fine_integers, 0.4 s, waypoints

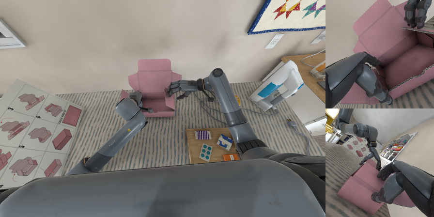R 520 -106 1005, 6 58 -81, 5 81 58, 48, tips 17 14 124, 26 77 124, 6 81 125, -16 80 121. L 493 95 977, 14 0 -99, -99 2 -14, 96, tips 17 12 122, 29 -102 125, 6 -108 125, -18 -107 121. Base. Head -5 59. Camera 114 -6 1552, 51 -4 -86, -8 -100 0
52032,-10612,100497,1080,29515,9521,4848,1680,1412,12372,2634,7749,12423,560,8071,12459,-1551,7965,12105,49320,9511,97681,-21336,21697,-1514,9600,1695,1231,12173,2862,-10173,12487,560,-10801,12464,-1802,-10745,12146,0,0,0,-786,10324

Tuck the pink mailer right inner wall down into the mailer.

51780,-8638,97452,1140,30240,7084,4155,1675,2075,12276,2656,7598,12463,560,7938,12452,-1555,7708,12104,49280,9638,96516,-21600,21952,-1081,8564,1686,1146,12265,2943,-10582,12309,560,-10001,12664,-1838,-10739,12150,3,0,-4,-771,10306
